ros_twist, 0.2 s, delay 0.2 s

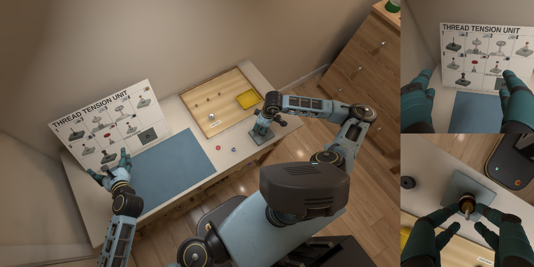R 374 -284 827, 0 -1 -100, -50 86 0, 24, tips 19 -20 131, 19 20 131, -19 20 131, -19 -20 131. L 479 360 1010, 88 9 -47, 11 -99 0, 112, tips 19 66 131, 19 -66 131, -19 -66 131, -19 66 131. Base. Camera 97 206 1822, 36 -21 -91, -51 -86 0

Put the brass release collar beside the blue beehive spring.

right_twist: {linear: {x: 0.000, y: 0.000, z: 0.000}, angular: {x: 0.00, y: 0.00, z: 0.00}}
right_gripper: {position: 0.015}
right_thumb: {thumb_x: 0.000, thumb_y: 0.029, thumb_z: 0.001}
right_index: {index_x: 0.000, index_y: -0.019, index_z: -0.002}
right_middle: {middle_x: 0.000, middle_y: -0.024, middle_z: -0.002}
right_ring: {ring_x: 0.000, ring_y: 0.029, ring_z: 0.000}
left_twist: {linear: {x: 0.000, y: 0.000, z: 0.000}, angular: {x: 0.00, y: 0.00, z: 0.00}}
left_gripper: {position: 0.112}
left_thumb: {thumb_x: 0.000, thumb_y: 0.000, thumb_z: 0.000}
left_index: {index_x: 0.000, index_y: 0.000, index_z: 0.000}
left_middle: {middle_x: 0.000, middle_y: 0.000, middle_z: 0.000}
left_ring: {ring_x: 0.000, ring_y: 0.000, ring_z: 0.000}
cmd_vel: {linear: {x: 0.000, y: 0.000}, angular: {z: 0.00}}
